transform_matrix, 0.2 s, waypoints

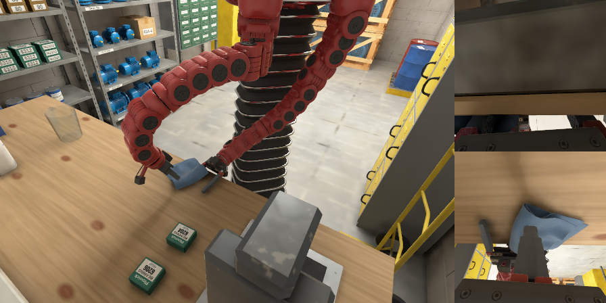R 303 -508 951, -30 38 -87, -79 -61 0, 0. L 320 -434 908, 62 -77 -17, 78 63 0, 70. Camera 976 -476 1583, -77 19 -62, 22 98 2
right matrix: 0.536 -0.789 -0.301 0.303 -0.691 -0.615 0.380 -0.508 -0.485 0.005 -0.875 0.951; gripper: 0.000
left matrix: -0.109 0.779 0.617 0.320 0.133 0.627 -0.768 -0.434 -0.985 -0.002 -0.172 0.908; gripper: 0.070

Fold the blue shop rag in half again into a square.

right matrix: 0.535 -0.785 -0.312 0.307 -0.682 -0.619 0.388 -0.502 -0.498 0.006 -0.867 0.913; gripper: 0.003
left matrix: -0.111 0.779 0.618 0.320 0.133 0.628 -0.767 -0.435 -0.985 -0.003 -0.174 0.908
